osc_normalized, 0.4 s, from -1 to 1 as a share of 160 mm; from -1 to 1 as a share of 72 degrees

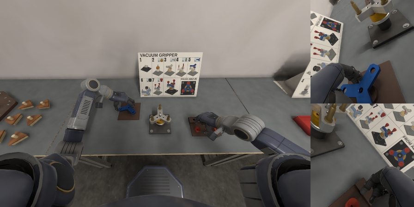R 354 -244 65, 0 0 -100, 92 39 0, 27, tips 15 18 124, 15 76 126, 6 44 74, -10 40 66, -22 39 59. L 494 194 46, 0 0 -100, -27 96 0, 79, tips 15 -2 124, 23 -96 125, 7 -96 125, -10 -40 59, -21 -40 53. Base. Head 0 52. Camera 108 0 590, 61 0 -79, 0 -100 0

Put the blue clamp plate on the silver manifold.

[0.000, 0.000, 0.000, 0.000, 0.000, 0.000, 0.44, 0.000, 0.000, 0.000, 0.000, 0.000, 0.000, 0.000, 0.000, 0.000, 0.000, 0.000, 0.000, 0.000, 0.000, 0.000, 0.000, 0.004, 0.019, 0.000, 0.000, 0.000, -0.34, 0.000, 0.000, 0.000, 0.000, 0.000, 0.000, 0.000, 0.000, 0.000, 0.001, -0.005, -0.014, -0.005, -0.014, -0.013, 0.000, 0.000, 0.000, 0.000, 0.000]
